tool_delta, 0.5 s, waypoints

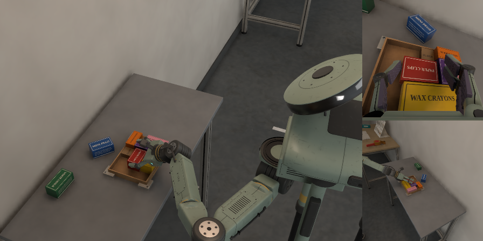R -170 1342 1253, -65 57 50, 37 -34 86, 85. Camera 1404, 0 68 73, 100 0 0

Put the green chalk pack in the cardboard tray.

R500507499
